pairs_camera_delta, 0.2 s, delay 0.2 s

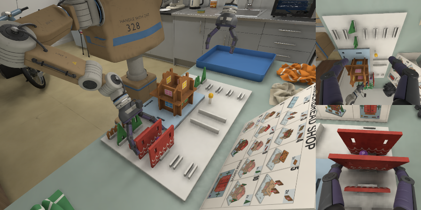R -31 120 611, 58 81 10, -61 51 -60, 122, tips 0 -70 147, 0 69 147. L 292 -270 805, -15 92 37, 79 34 -52, 100, tips 0 59 146, 0 -58 146. Base. Camera 528, -7 -79 -61

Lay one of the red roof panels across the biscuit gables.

R: position x=+0 y=-8 z=-5 rotation rx=+0.1 ry=+0.0 rz=+0.0 grip=-15 thumb thumb_x=+0 thumb_y=+26 thumb_z=+5 index index_x=+0 index_y=-43 index_z=+3 | L: position x=+0 y=+0 z=+0 rotation rx=+0.1 ry=+0.0 rz=+0.0 grip=-1 thumb thumb_x=+0 thumb_y=+0 thumb_z=+0 index index_x=+0 index_y=+0 index_z=+0 | base forward=+0 left=+0 turn_left=+0.0
